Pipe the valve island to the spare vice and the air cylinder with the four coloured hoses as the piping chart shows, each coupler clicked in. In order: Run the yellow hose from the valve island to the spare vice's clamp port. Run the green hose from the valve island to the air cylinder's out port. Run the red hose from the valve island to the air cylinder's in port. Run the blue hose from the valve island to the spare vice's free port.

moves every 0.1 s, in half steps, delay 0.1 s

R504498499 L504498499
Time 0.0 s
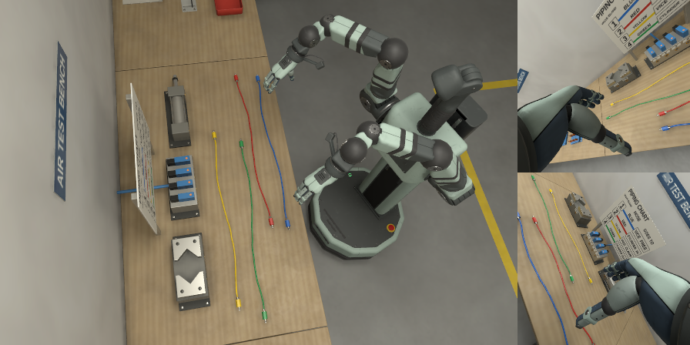C566 R540799466500600500415500447080t513490603i518589604m503589605r489590602e621742457 L558783362500600500585500553081t513510603i518411604m503411605r489410602e646755377

B503498496
L504500501 B512494484
B523488469
B533482456
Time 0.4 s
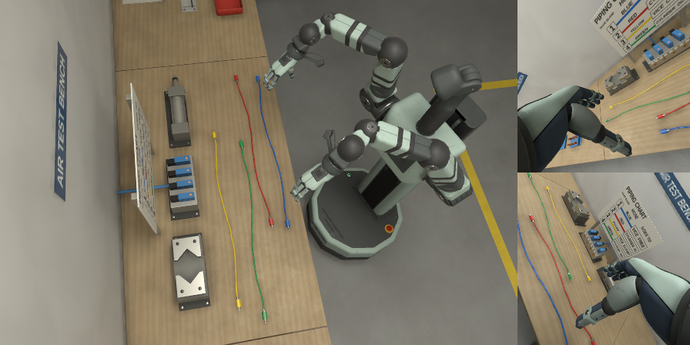C566 R540798470500600500414500450080t513490603i518589604m503589605r489590602e619742458 L553782365500600500586500550081t513510603i518411604m503411605r489410602e642755378

B541477446
B546474439
B547473436
B546473437
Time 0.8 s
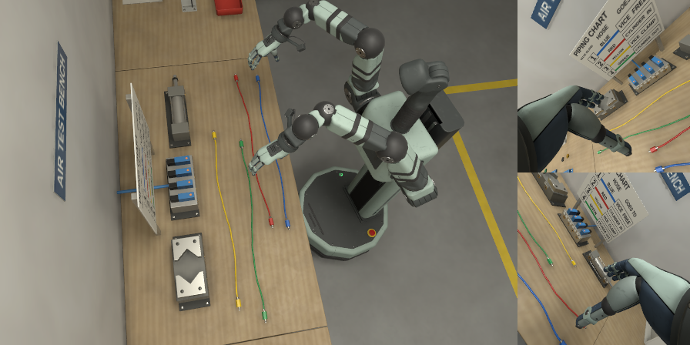C566 R525799493501600500406500465080t513490603i518589604m503589605r489590602e604742466 L520783387501600500594499535081t513510603i518411604m503411605r489410602e614755384

B543475442
B536480450
B527485462
B517491477
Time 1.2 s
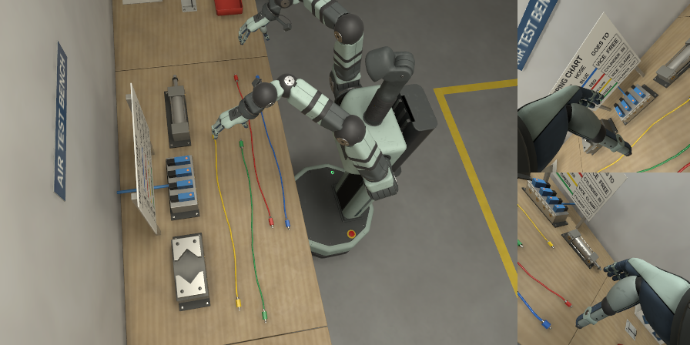C566 R517799518501600499402500481080t513490603i518589604m503589605r489590602e590742478 L495783415501600499598499519081t513510603i518411604m503411605r489410602e586754395

B507496491
hold
hold
hold
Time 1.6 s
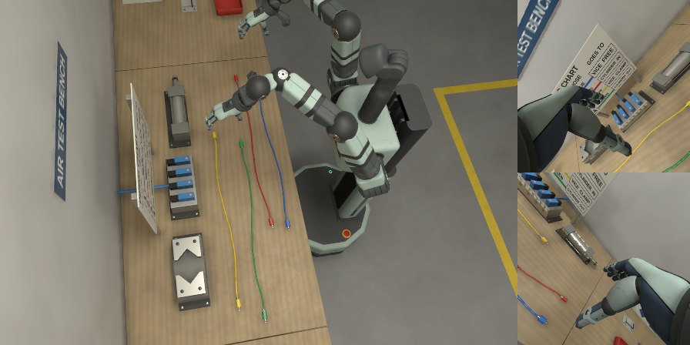C566 R518798521500600500401500484080t513490603i518589604m503589605r489590602e588742481 L492782418500600500599500516081t513510603i518411604m503411605r489410602e580754398

hold
hold
hold
hold
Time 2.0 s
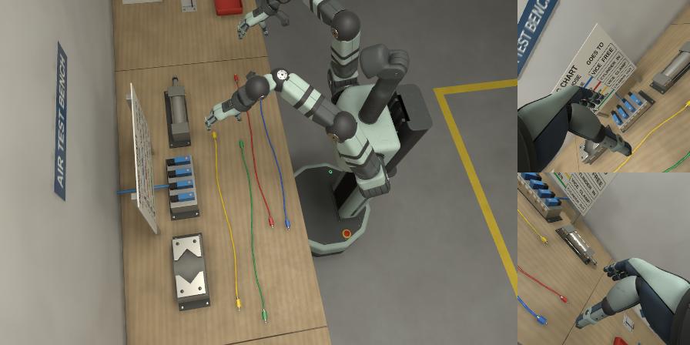C566 R516799522500600500401500484080t513490603i518589604m503589605r489590602e587742482 L491783419501600500599499516081t513510603i518411604m503411605r489410602e579755399

L507498496
R503498497 Lm500501500
Li498500500m500516499r500509501
R500500500 Li496500500m500537488r500536496
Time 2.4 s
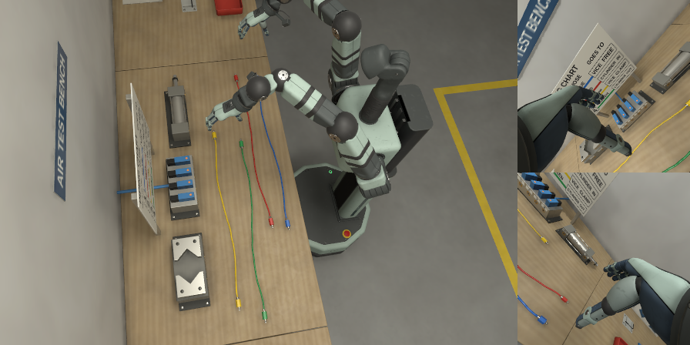C566 R517799522500600500401500484080t513490603i518589604m503589605r489590602e587742482 L492783419500600500599500516081t513510603i518411604m503411605r489410602e579755399

Li496500500m501547468r502554473
Li497500500m502536463r502545457
Lm501516473r502521462
Lm501504488r501504480
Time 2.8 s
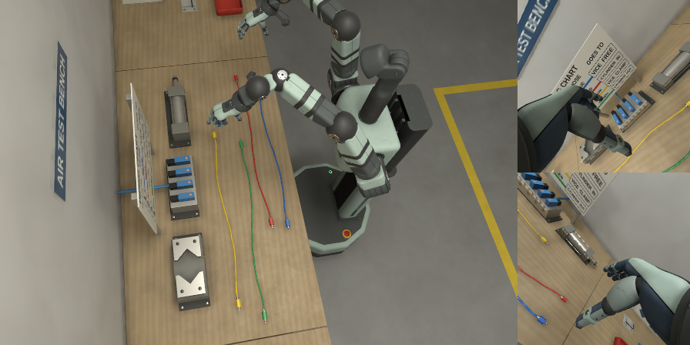C566 R517799522500600500401500484080t513490603i518589604m503589605r489590602e587742482 L492783419500600500599500516062t513510603i513411604m505461572r491466570e579755399

Lm500502494
Lm500501496r500500496
Rm500499500 Lm500500497r500499496
Ri498500500m500484499r500491501
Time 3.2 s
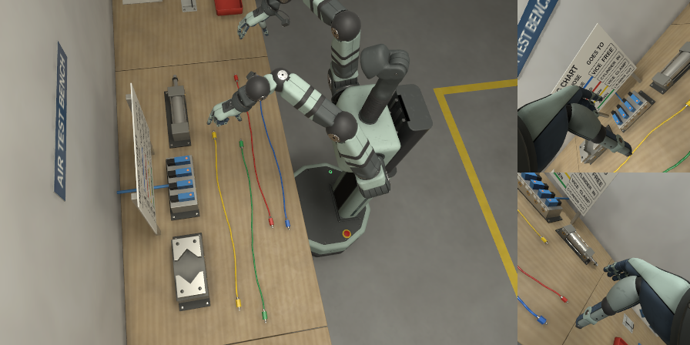C566 R517799522500600500401500484080t513490603i518589604m503589605r489590602e587742482 L492783419500600500599500516061t513511603i513411604m505464563r492467558e579755399

Ri496500500m500463488r500464495
Ri496500500m501453468r502446473
Ri497500500m502464463r502456456
Rm501484473r502479460
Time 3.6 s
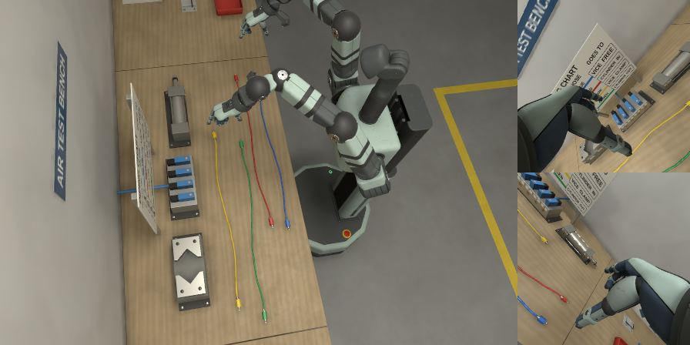C566 R517799522500600500401500484065t513490603i514589604m504545585r490543588e587742482 L492783419500600500599500516061t513511603i513411604m505463563r492466555e579755399

Rm501496488
Rm500498494
Rm500499496r500501497
R501500497m500500497
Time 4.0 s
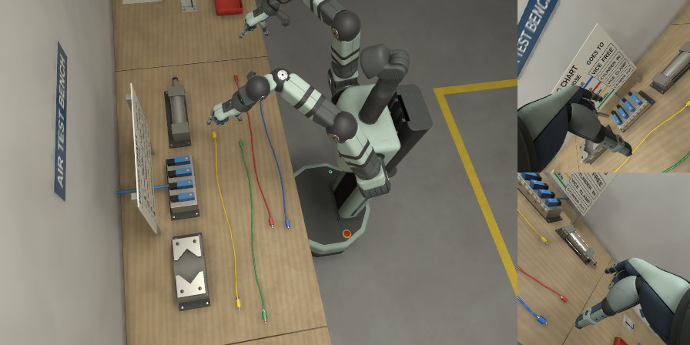C566 R517799522500600500401500484060t513489603i513589604m505536565r491533557e587742482 L492783419500600500599500516061t513511603i513411604m505463563r492466555e579755399

R494502496502500499500
R486508494506500498500e489502499
R474514490508498498500e487504498
R462520485510498497500e477506495
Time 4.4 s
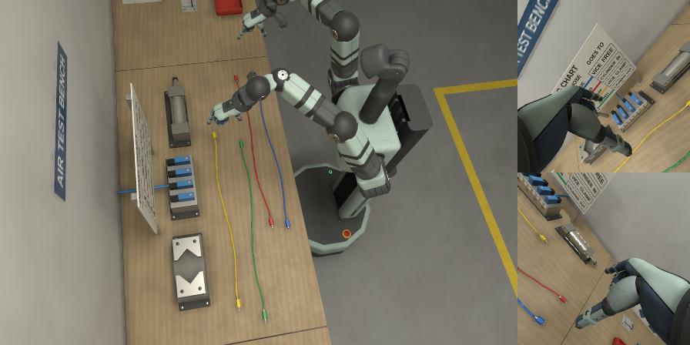C566 R514800521501600502401502484061t513489603i513589604m505537563r491534555e586742481 L492783419500600500599500516061t513511603i513411604m505463563r492466555e579755399

R452526482514498498500e472508492
R443532474518496496500e469510489
R437538466520494496500e464512486
R432544459520494498500e462516485
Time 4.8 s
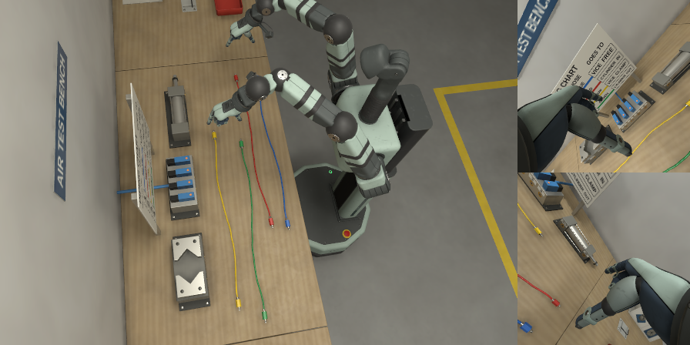C566 R502807517505599513402507482061t513489603i513589604m505537563r491534555e581743480 L492783419500600500599500516061t513511603i513411604m505463563r492466555e579755399

R430550451523494499500e459518484
R431554442523492501500e458520480
R434558433523490501500e457522478
R440560425525490500500e455526479
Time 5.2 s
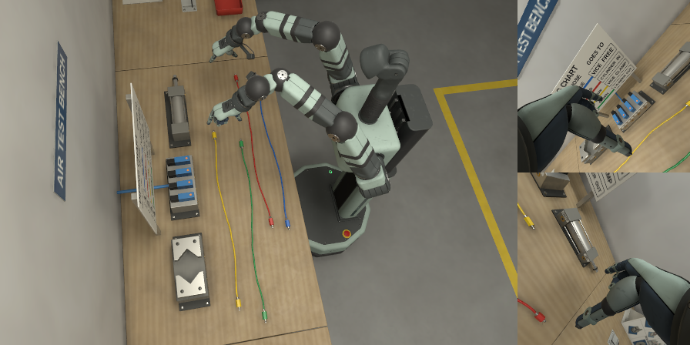C566 R486819507505595530403512478061t513489603i513589604m505537563r491534555e572747476 L492783419500600500599500516061t513511603i513411604m505463563r492466555e579755399

R447560420524492503500e457528478
R458560421523496505500e457530478
R470556426523498505500e460532479
R482550430522500503500e462532481
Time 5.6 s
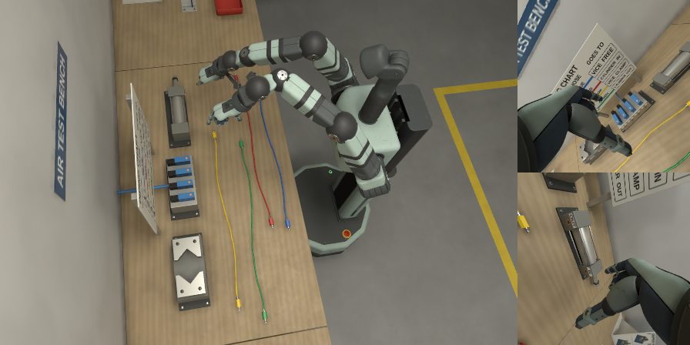C566 R474833490502588547404515475061t513489603i513589604m505537563r491534555e563753472 L492783419500600500599500516061t513511603i513411604m505463563r492466555e579755399

R493544433520500504500e465532482
R502538434518500505500e467532483
R511534438516502503500e471532482
R518526444513504502500e474530483
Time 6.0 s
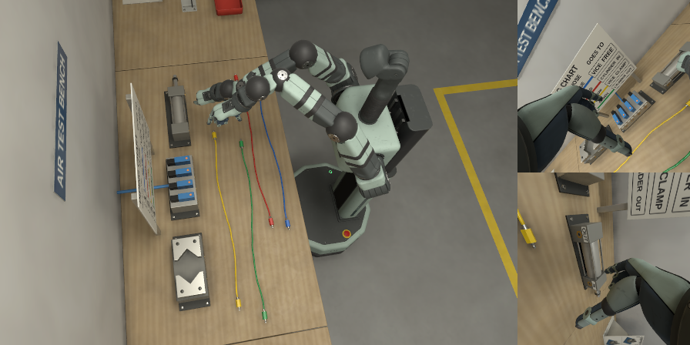C566 R473842476500581559404516477061t513489603i513589604m505537563r491534555e556759468 L492783419500600500599500516061t513511603i513411604m505463563r492466555e579755399

R521520453513504502500e477528486
R524516463511502503500e479526488
R522512470509504501500e482524491
R522506478508504499500e484522490
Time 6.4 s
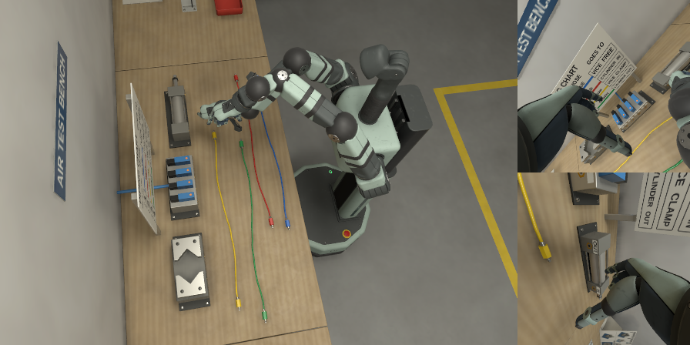C566 R477847466500575566403516481061t513489603i513589604m505537563r491534555e551765465 L492783418500600500599500516061t513511603i513411604m505463563r492466555e579755399

R518504484506504500500e489516491
R513502489504504501500e492514494
R511500494e492510496
R508498498502500499500e495506497
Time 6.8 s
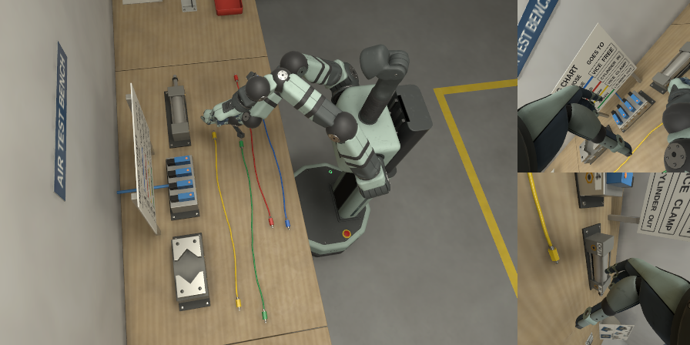C566 R480848463502573569403517485061t513489603i513589604m505537563r491534555e549768464 L492783418500600500599500516061t513511603i513411604m505463563r492466555e579755399

hold
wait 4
R504498501
hold
hold
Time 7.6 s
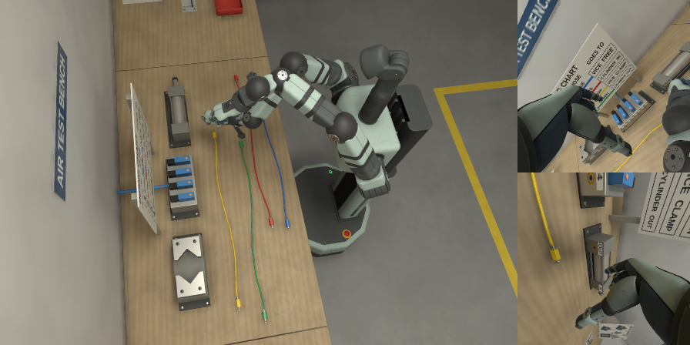C566 R480848463502572569403518485061t513489603i513589604m505537563r491534555e549768464 L492783418500600500599500516061t513511603i513411604m505463563r492466555e579755399

R501500497t500501500 L506510479497500499500t500499500
R501504496t500504501i500497501 L509524457493500498500t500496501i500503501
R502506493t500507501i500493501 L513536437491502497500t500493501i500507501
R502508493t500509498i500490497 L515542424488502495500t500491498i500510497
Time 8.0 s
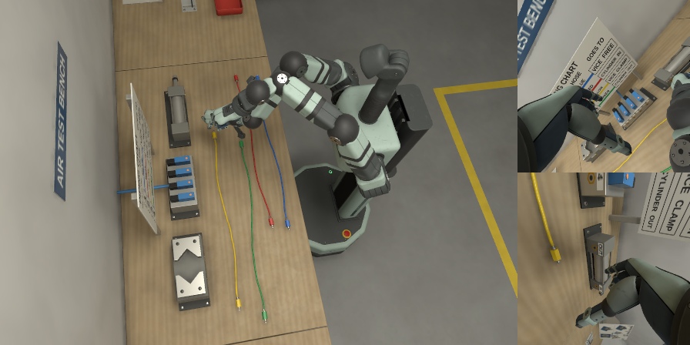C566 R480848463502572569403517485059t513491604i513588604m505537563r491534555e548768463 L492785414501600497599499516059t513509604i513412604m505463563r492466555e580753395

R500510494t500510494i500489493 L513546416487502494500t500490494i500511493
R500512494t500511489i500490489 L511550417486502494500t500489489i500510489
R500512494t500510488i500491489 L511550417486500494500t500490488i500509489
R499514496t500510492i500491493 L513548416486500494500t500490492i500509493
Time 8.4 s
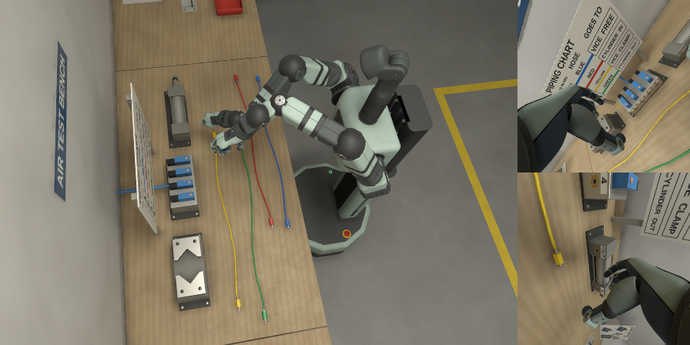C566 R480851461502572569403518485039t513504599i513574598m505537563r491534555e548770462 L495796396505599487599497514039t513496599i513426598m505463563r492466555e582750382

R501516496t501510496i501491497 L513548416486502494500t501490496i501509497
R500516494t500506499i500498499 L511550417486502494500t500494499i500502499
R500516494t500506498i501494498m500500499r500500499 L511552417486500496500t500494498i501506498m500500499r500500499
R501518496t500499499i500499500m501500500r500499500 L511552417486500496500t500501499i500501500m501500500r500500501
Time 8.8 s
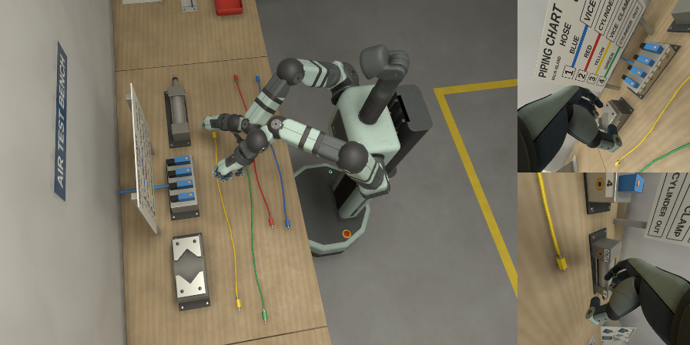C566 R479854460502572569403517485022t514515591i514564591m505537563r491534555e546773460 L497807377509597477599494514023t514485591i514436591m505463563r492466555e583750371

R501518496t500501500i500496501m501500500 L509550417486502494500t500499500i500504501m501500500r500500501
R501518496m500500501r500500501 L509548417486502494500m500500501e487518460
R501518497t500503500m499500500 L509548417486502494500t500497500m499500500
R499518498t500504499i501495498r500501500 L511550417486500494500t500496499i501505498r500500499
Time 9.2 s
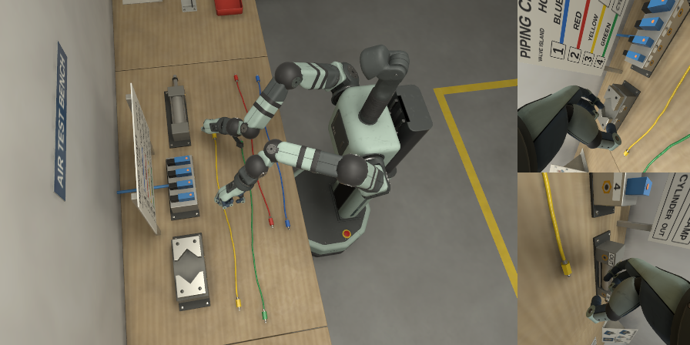C566 R479858458502572569403518485019t513517591i514560592m506537562r491533555e545776459 L498819358513593466599492514019t513483591i514440592m506463562r492466556e582753362

R499518498t501511497i502489495m500500497r500500498 L512550419486500496500t501489497i502511495m500500497r500500497
R501516497t501501500i500501500m501500500r501500500 L510550419486502496500t501499500i500499500m501500500r500500499
R502514499t500498501m500500501 L511550417486502494500t500502501m500500501r500500501
R503516501r500500501 L512550414486502494500
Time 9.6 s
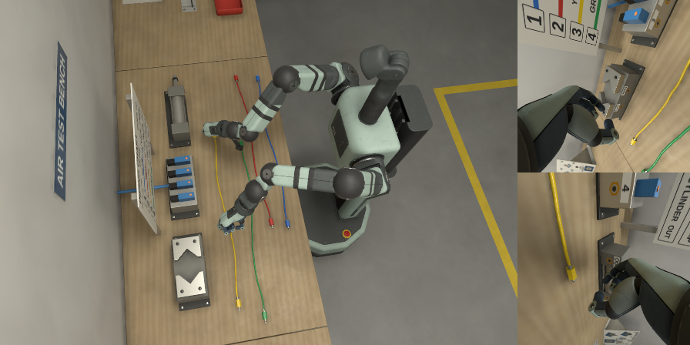C566 R479862457502572569403517485008t514524589i515553589m505537561r492534555e544779458 L500830338516589456598489514008t514476589i515447589m505463561r492466554e580757355

R503516501 L513550416486502496500r500500501
R503512501 L514550418486500496500
R503510501 L514550418486500494500
R501510504 L515548417486502494500
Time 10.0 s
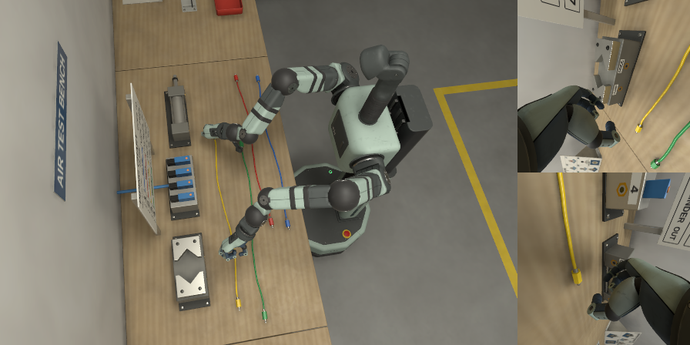C566 R479866457502572569403518485016t514519590i514560591m505537563r492534556e543781457 L503842319519583447598486515016t514481590i514440591m505463563r492466556e577762348

R501510504 L514548420486502496500e485540465
R501506502 L511550423488502495500
R503504501 L510556432488502495500
R503504503 L508560445491500497500
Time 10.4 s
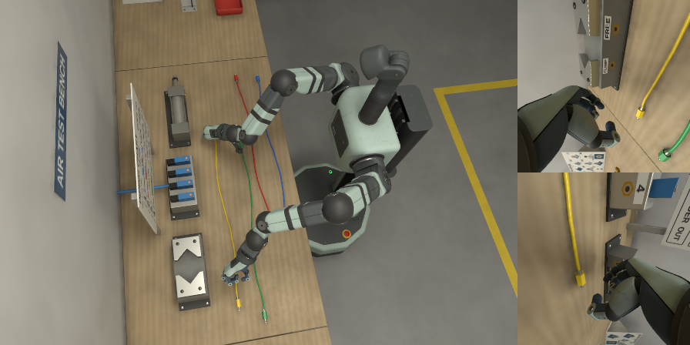C566 R479868457502572569403517485016t514519591i514560591m505537563r492534556e542782457 L505853300522576439597483515016t514481591i514440591m505463563r492466556e574770341

R503504503 L505560465493500498500
R501504502 L504558480
R503504501 L502542493
L503524501
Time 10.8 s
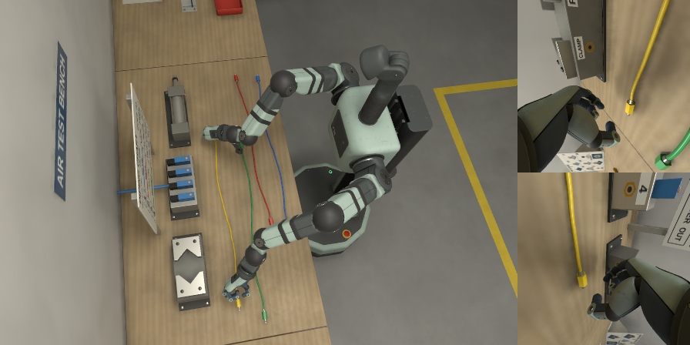C566 R478869457502572569403517485016t514519591i514560591m505537563r492534556e542783456 L506867290524572435597482516016t514481591i514440591m505463563r492466556e569779338

R503500503 L503510503
L503502503
hold
hold
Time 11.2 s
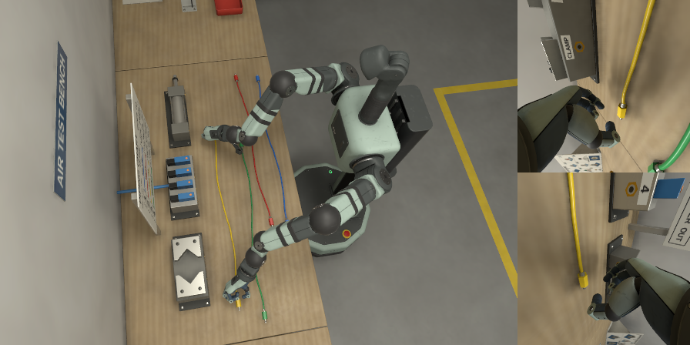C566 R479870457502572569403517485016t514519591i514560591m505537563r492534556e542783456 L506870290523572435597482515016t514481591i514440591m505463563r492466556e568782338

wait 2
R503500503 L504496505
L504494505
R501498504
R501498504
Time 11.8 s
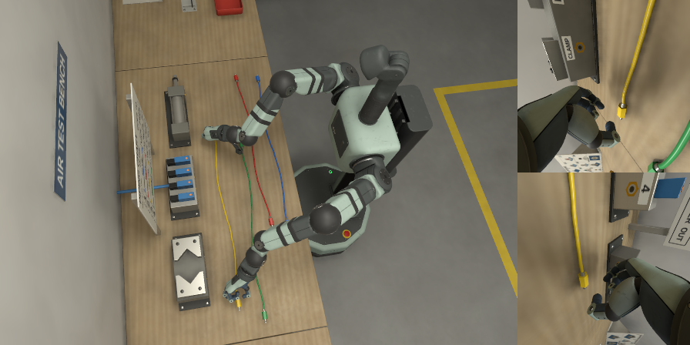C566 R479870457502572569403518485016t514519591i514560591m505537563r492534556e542783456 L506870290523572435597482515016t514481591i514440591m505463563r492466556e568781338

hold
R503500503 L503500501
R502512499 L501514496498500501500
R503528495 L497528490
R501534496 L497534490
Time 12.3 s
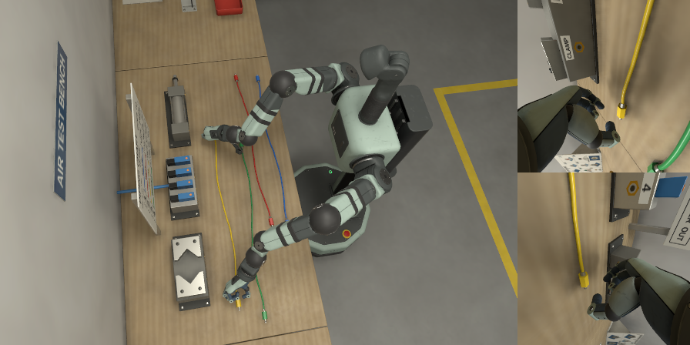C566 R479871457502572569403517485016t514519591i514560591m505537563r492534556e541784456 L506871290523572435597483516016t514481591i514440591m505463563r492466556e568782338

R500532500 L498532494
R501526504 L501524497
R503520503 L503514501
R503510503 L503506503
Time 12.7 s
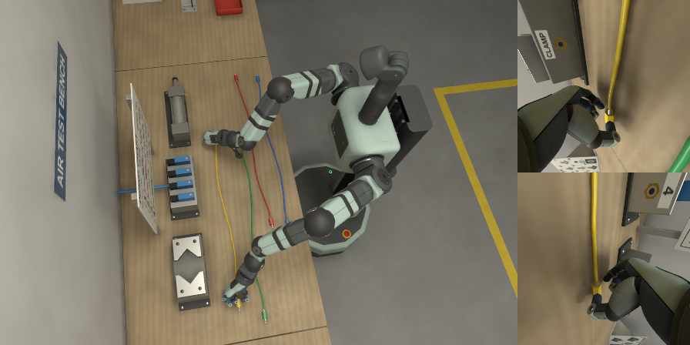C566 R478878456502572569403518485016t514519591i514560591m505537563r492534556e540790455 L505879288523572435597483516016t514481591i514440591m505463563r492466556e565788337

hold
hold
Rt500501500i500499500 Lt500499500i500501500
Rt501505500i501495500 Lt501495500i501505500
hold
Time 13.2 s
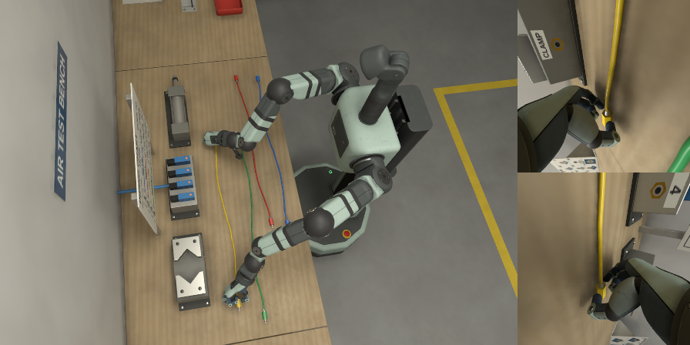C566 R479880457502572569403517485016t514520591i514559591m505537563r492534556e539791454 L505880288523572434597483516016t514480591i514441591m505463563r492466556e565789337

Ri501495500 Li501505500
R503500501i500495500 Li500505500
Rt500501500i500495500 Lt500499500i500505500
Rt500502500i500495500 Lt500498500i500505500
